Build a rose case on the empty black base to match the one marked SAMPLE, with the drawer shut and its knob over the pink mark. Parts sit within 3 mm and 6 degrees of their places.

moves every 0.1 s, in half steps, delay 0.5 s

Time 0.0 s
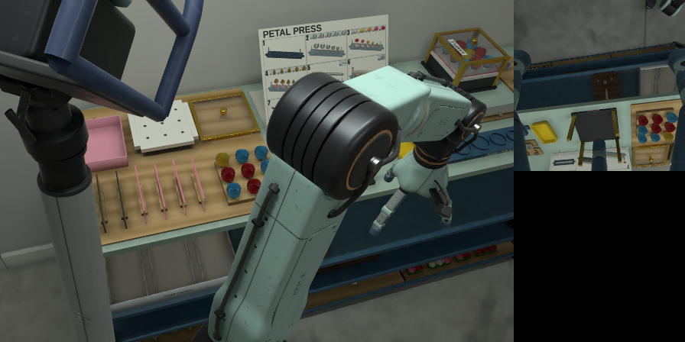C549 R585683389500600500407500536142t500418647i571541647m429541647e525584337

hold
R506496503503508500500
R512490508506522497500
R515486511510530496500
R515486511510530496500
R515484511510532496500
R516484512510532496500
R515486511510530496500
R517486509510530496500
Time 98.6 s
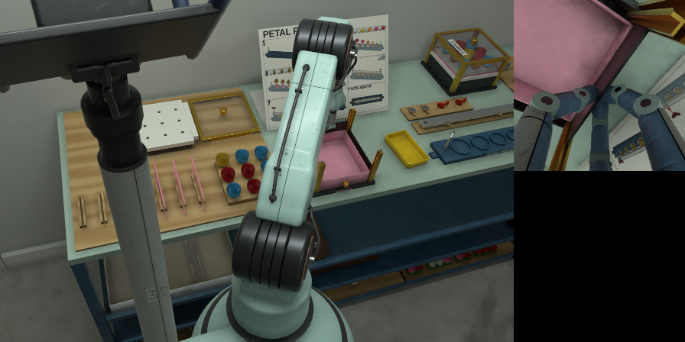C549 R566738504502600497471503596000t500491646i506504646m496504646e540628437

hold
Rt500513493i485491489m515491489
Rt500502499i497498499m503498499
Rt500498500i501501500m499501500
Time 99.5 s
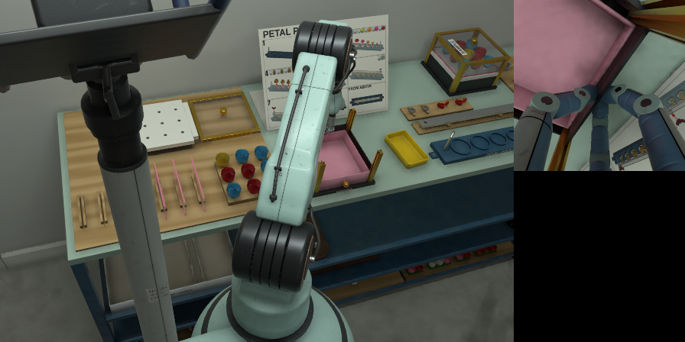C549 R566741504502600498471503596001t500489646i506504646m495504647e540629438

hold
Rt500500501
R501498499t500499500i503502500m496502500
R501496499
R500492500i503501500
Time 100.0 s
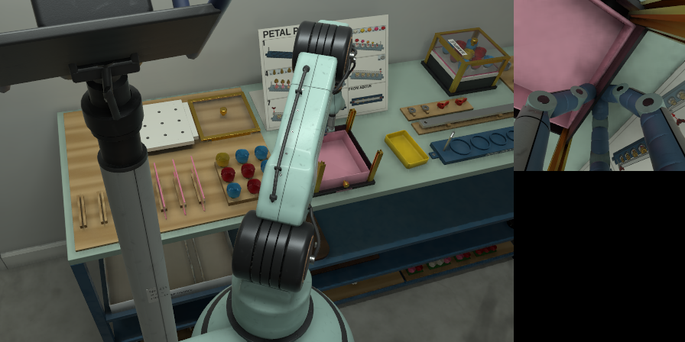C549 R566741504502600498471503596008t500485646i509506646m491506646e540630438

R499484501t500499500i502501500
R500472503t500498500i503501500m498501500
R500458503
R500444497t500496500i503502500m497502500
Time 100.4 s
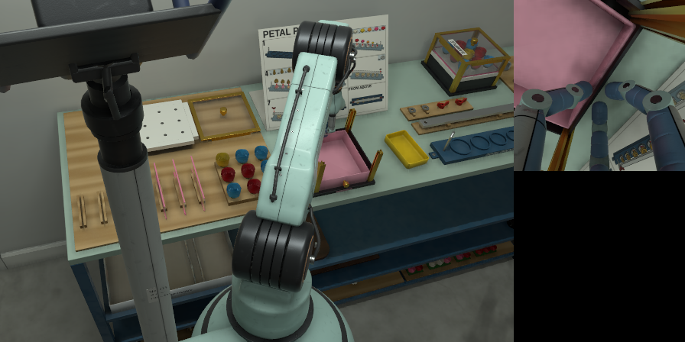C549 R566741504502600497471503596017t500483647i514508646m486508647e540629438

R502434493501496501500
R502426487501492501500t500496500i503502500m496502500
R501428475501490501500
R502438466501490501500t500497500i503502500m497502500
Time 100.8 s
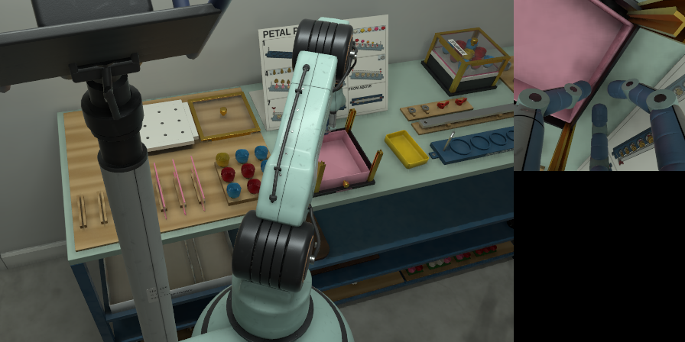C549 R566736504502600498471503596023t500480646i517510646m483510647e540626436

R502446463501490501500m498501500
R500458467501492501500i502501500m498501500
R500470476500494503500
R501482483499496501500
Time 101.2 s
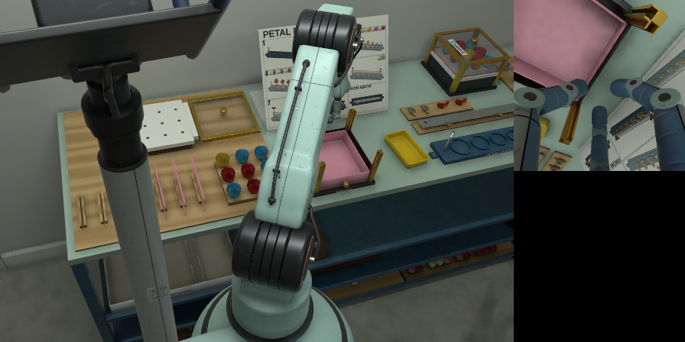C549 R566722502501600499467502594031t500476646i520512646m480512647e538616430

R502492493
hold
R500500500500500500500
hold
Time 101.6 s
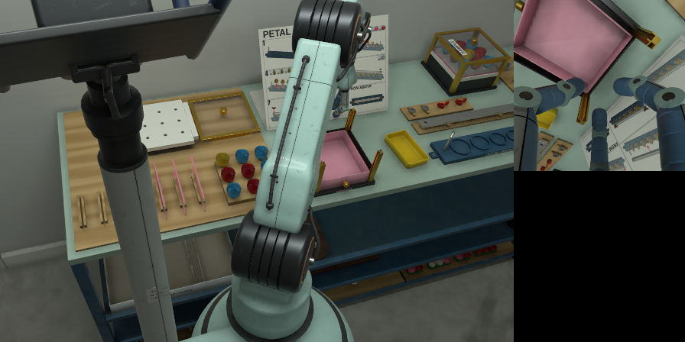C549 R566712495501600501461500592036t500474646i522513646m478513647e537609424

R500500500
hold
B500502500
B500506500
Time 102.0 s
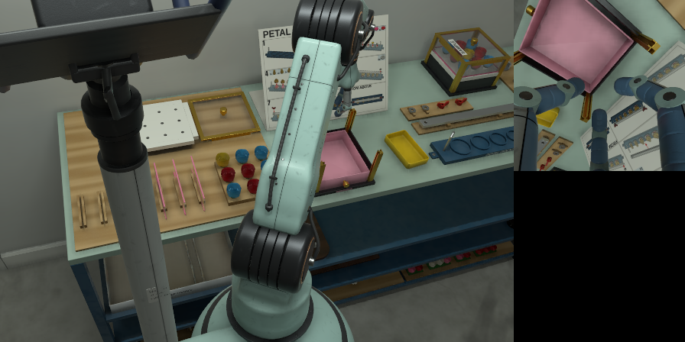C549 R566709493500600500459500591037t500474646i523513646m477513647e537607422

B500510500
B500513500
B500516499
B500519499
B500521500
B500524500
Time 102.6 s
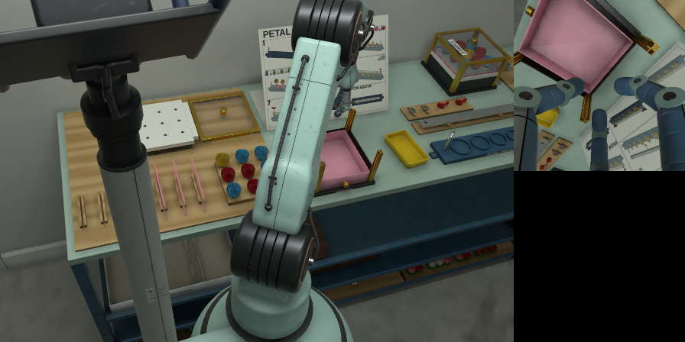C549 R566709493500600500459500591037t500474646i523513646m477513647e536607421

B500527500
B500529499
B500531499
B500533499
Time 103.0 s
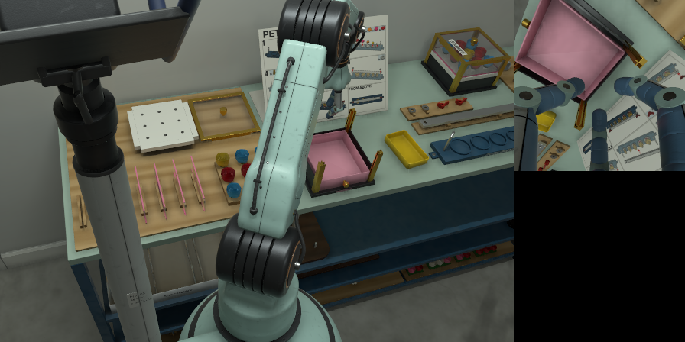C549 R560709491500600500460500591037t500474646i523513646m477513647e530607419

B500535500
B501537500
B501538499
B500538499
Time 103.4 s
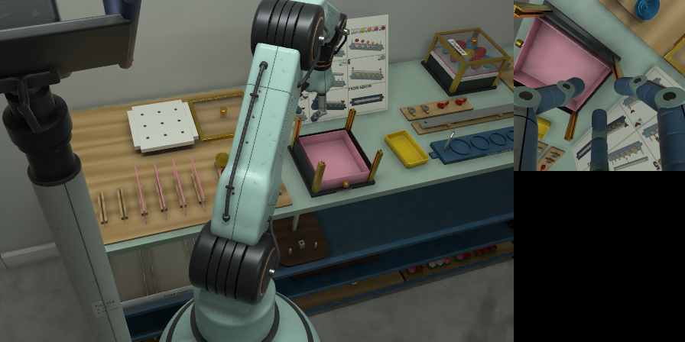C549 R549709487500600500460500591037t500474646i523513646m477513647e519607415

B500539499
B500540499
B500540499
B500539500
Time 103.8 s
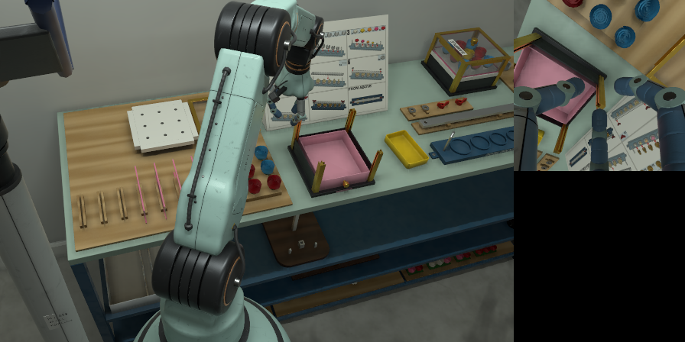C549 R535709482500600500460500592037t500474646i523513646m477513647e505607410

B500538500
B500537499
B500536499
B500535499
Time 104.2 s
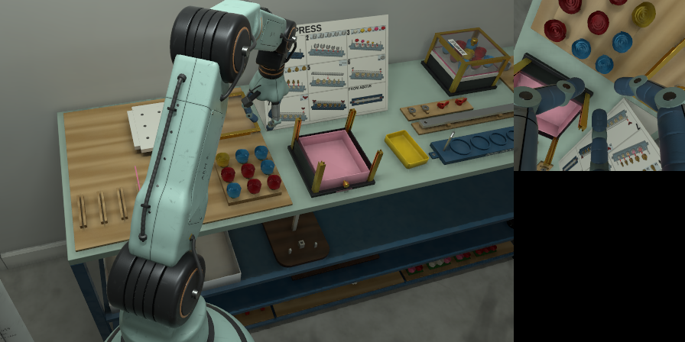C549 R519709476500600500460500592037t500474646i523513646m477513647e489607405

B500533500
B501531500
B501529499
B500526499
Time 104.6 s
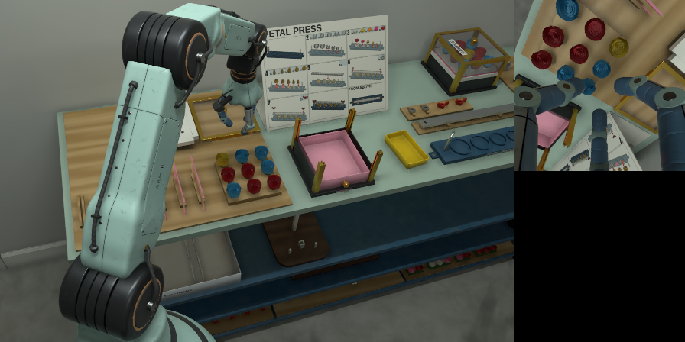C549 R503709471500600500460500592037t500474646i523513646m477513647e473607400

B500524500
B500521500
B500518500
B500515500
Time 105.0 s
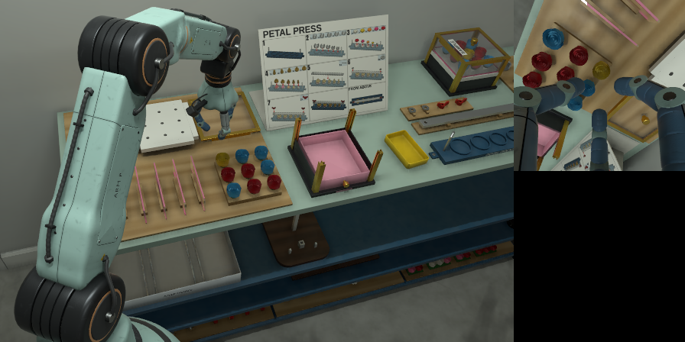C549 R488709466500600500460500592037t500474646i523513646m477513647e456607394

B500512500
B500508499
B500505499
hold
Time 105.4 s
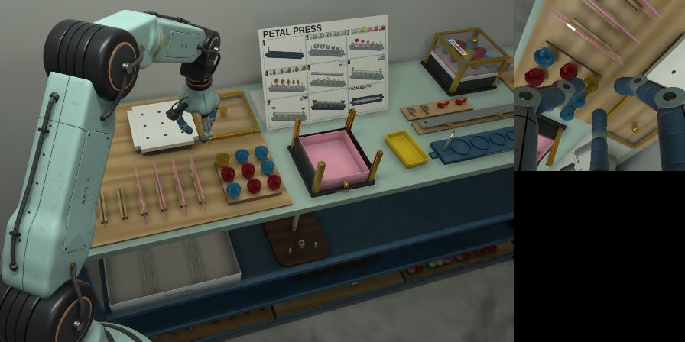C549 R480709463500600500460500592037t500474646i523513646m477513647e449607392

hold
hold
R493500504499496499500
R484500506497490494500
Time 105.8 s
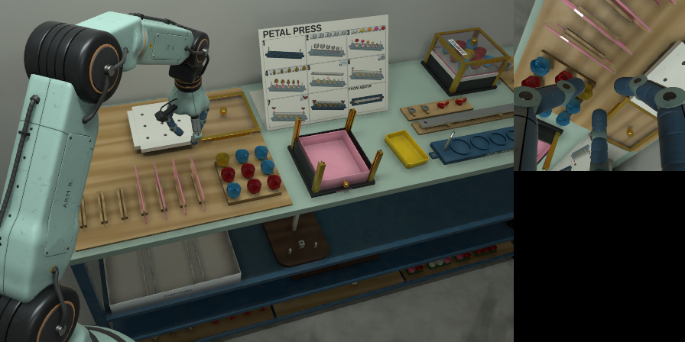C549 R475709461500600500461500592037t500474646i523513646m477513647e444607390

R474500513496484493500
R468500518496480490500t500499500
R461502522494476487500
R456504523492472485500
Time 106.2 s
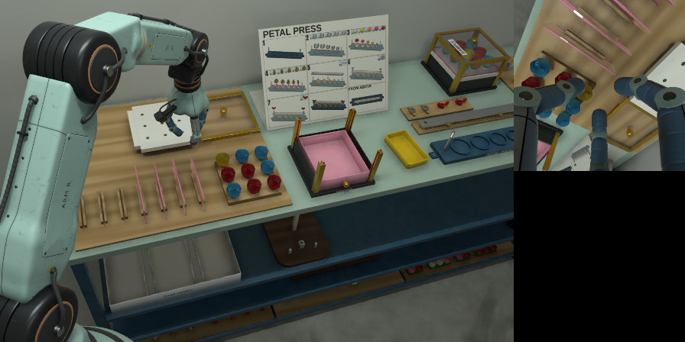C549 R474709461500600500461500592037t500474646i523513646m477513647e444607390

R454506523492470485500
R455506525495470486500i501500500
R459506524495470486500
R458506522492470485500
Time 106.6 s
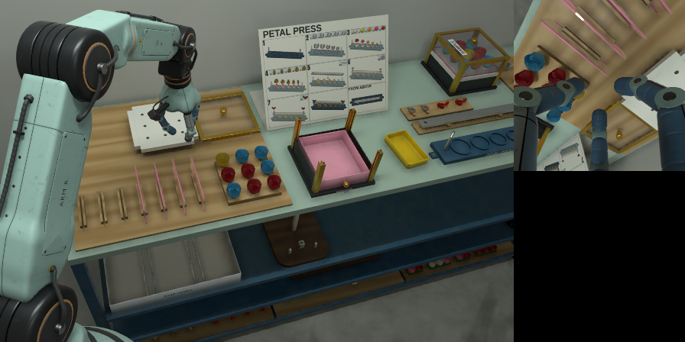C549 R470709463506600498451504587037t500474646i523513646m477513647e440608391

R457506521492470485500
R458508519492470485500i500501500m499500500
R459508521494470484500
R459510521495470486500
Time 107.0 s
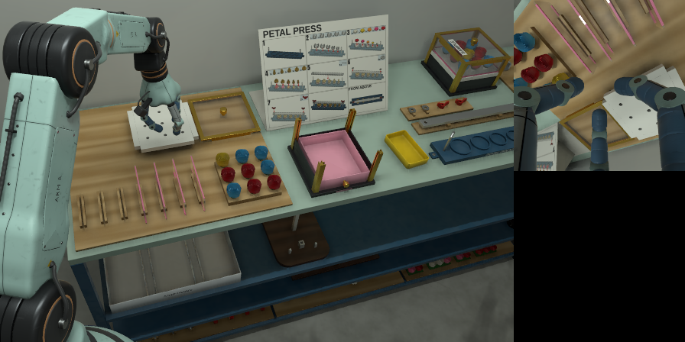C549 R460710468517598496434515574037t500473646i523513646m477513647e434610395

R461512519494470487500
R464512520492470485500t500499500i501500500
R464512520494470484500m500501500
R462514521494470484500
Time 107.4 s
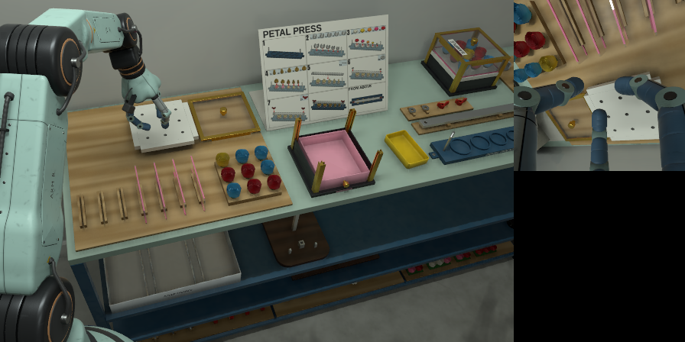C549 R451712473529596495422526556038t500473646i524513646m477513647e427613398

R465514521494470487500
R466516523494470487500
R466516523494472484500
R465518521494470484500m499500500
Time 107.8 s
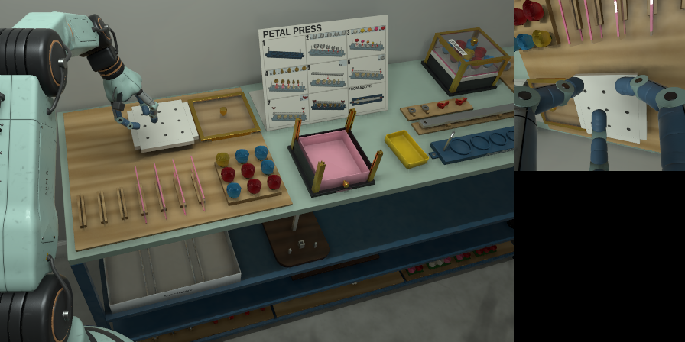C549 R443714477540592499415538536039t500473646i524514646m476513647e420617401

R467516520495470486500
R467516517494470487500
R467516517492470485500
R468518516494472484500
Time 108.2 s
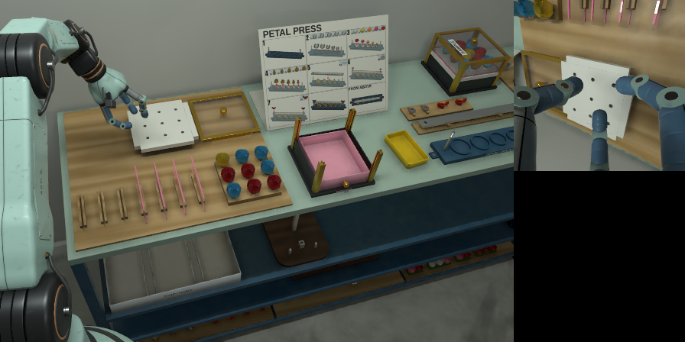C549 R435717483550586505414550511040t500472646i524514647m476514647e413623404

R467524517498478480500
R468530518504486475500
R471542518507494469500
R474552516509498468500
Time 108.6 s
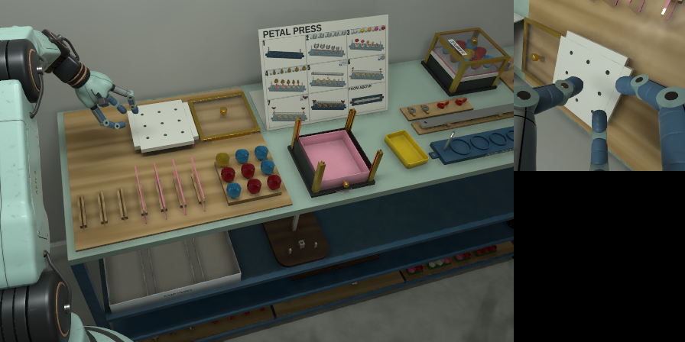C549 R429720486557581512419558492040t500472646i524514647m476514647e408626405

R474560516510500466500
R477564516511500468500
R478564515511500471500
R481558515508500473500
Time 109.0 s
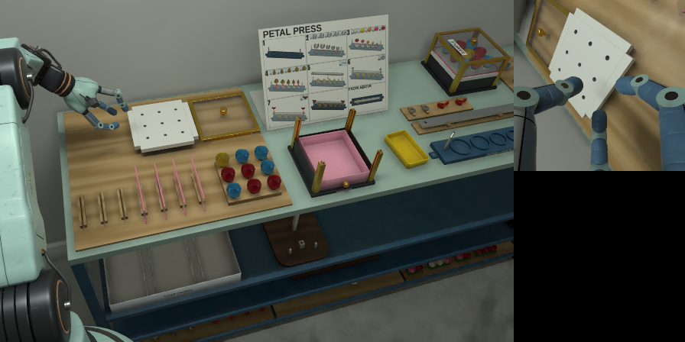C549 R422725490566572521431569479040t500472646i524514647m475514647e401633407

R485546511505498479500
R491532505505498485500
R494514503
hold
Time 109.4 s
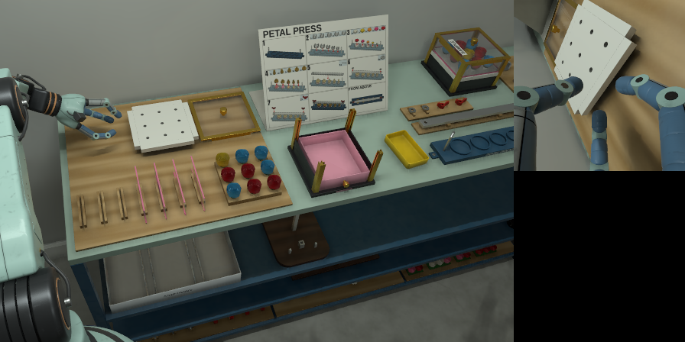C549 R417737494581553525449585484040t500472646i524514647m475514647e393654411

hold
hold
R503502500
R507502502
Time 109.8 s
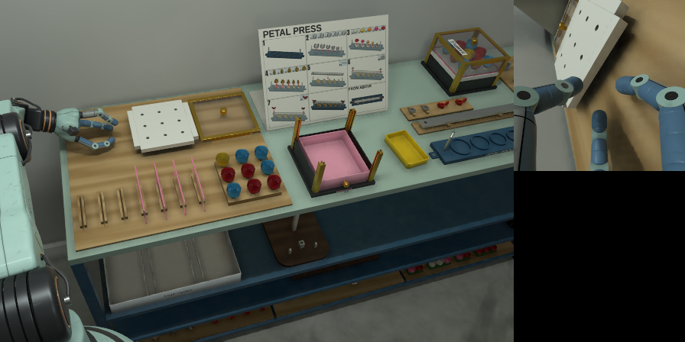C549 R414746496588539527463592488040t500472646i524514647m475514647e388675412

R510502502
R513502502
R511504503
R511504503
R511504503
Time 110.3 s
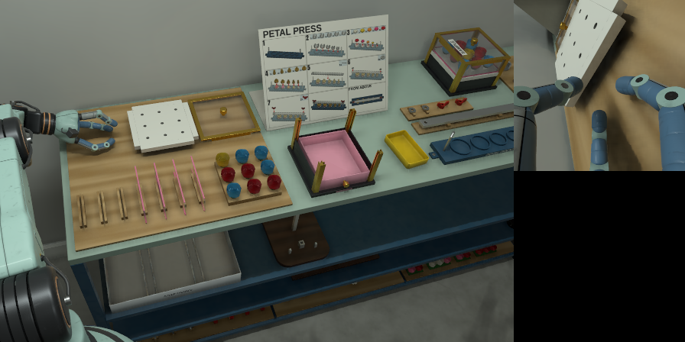C549 R414747496588538528464593488040t500472646i524514647m475514647e388676412

R510504502
R510504502
R511504503
R513504502
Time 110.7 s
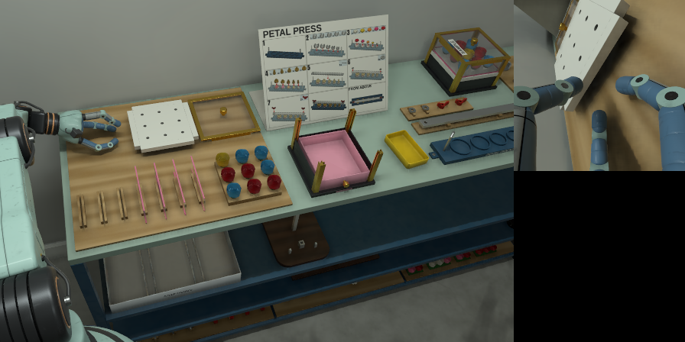C549 R416747497588538528464593488040t500472646i524514647m475514647e390677412

R511502501
R510502502
R510502502
R511504503
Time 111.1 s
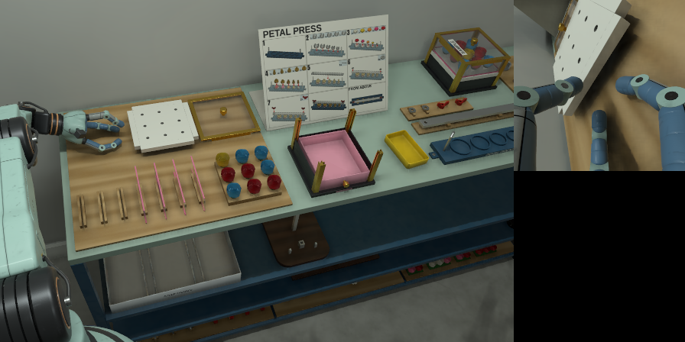C549 R418748497588538528464593489040t500472646i524514647m475514647e391677413

R511504503
R511502503
R511500503
R511500503
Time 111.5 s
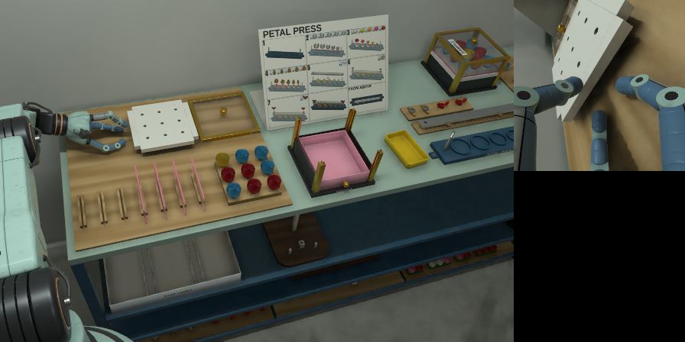C549 R421749498588538528464593488040t500472646i524514647m475514647e392677413

R511500503
R511500503
R510500505
R510500505
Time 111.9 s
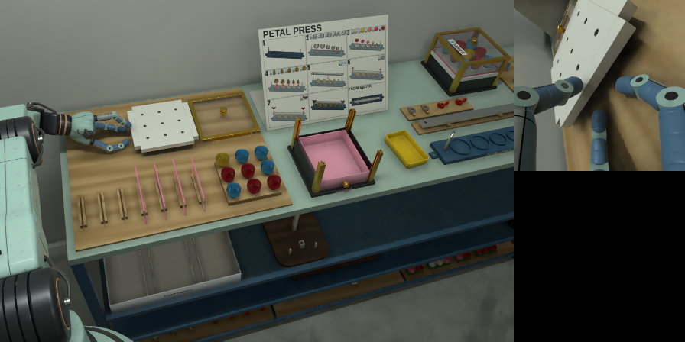C549 R423749499588538528464593488040t500472646i524514647m475514647e393677414

R511500503
R513500502
R511498503
R513498505
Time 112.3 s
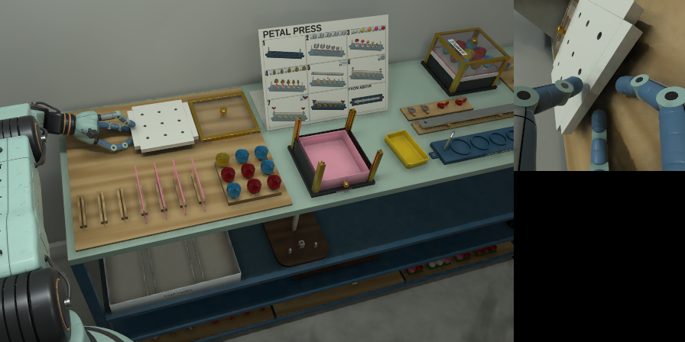C549 R425749499588538528464593488040t500472646i524514647m475514647e394677414

R511500503
R511500503
R510500505
R510500505
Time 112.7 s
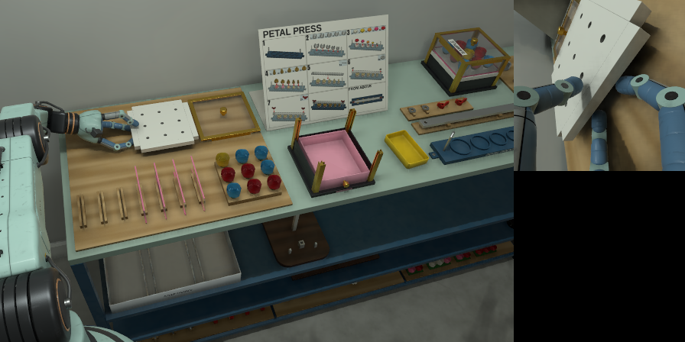C549 R428749500588538528464593488040t500472646i524514647m475514647e396677415

R510500502
R507500502
hold
hold
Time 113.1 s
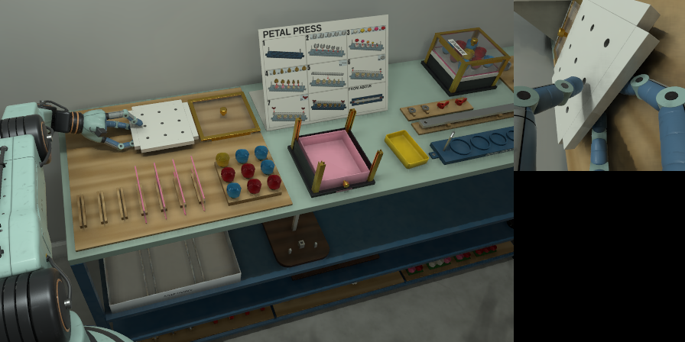C549 R430749501588538528464593488040t500472646i524514647m475514647e397677415

R501500499501500499500
R501498499503500494500
R499496499503500492500
R499494499503500489500
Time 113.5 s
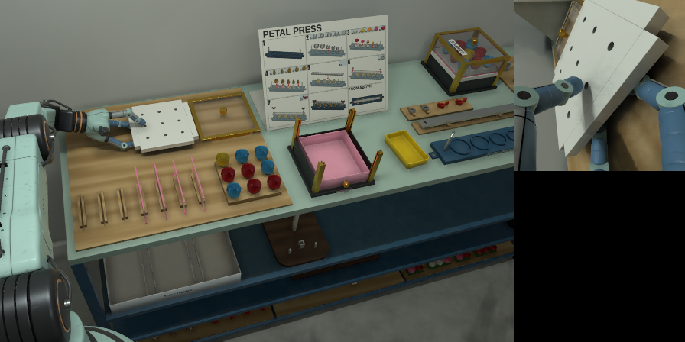C549 R432749502588538528464593488040t500472646i524514647m475514647e398677416

R499494499505500487500
R497494500505500487500
R497492500502500487500
R499494499502500487500
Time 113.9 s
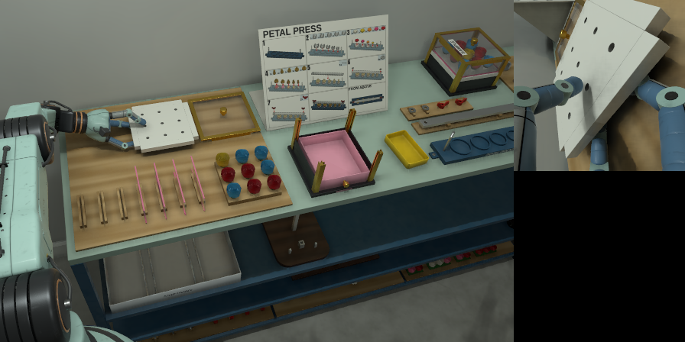C549 R432749502589536528466593489040t500472646i524514647m475514647e398677416

R499494499505500487500
R499494499505500487500
R499492501505500487500
R500494500503500486500
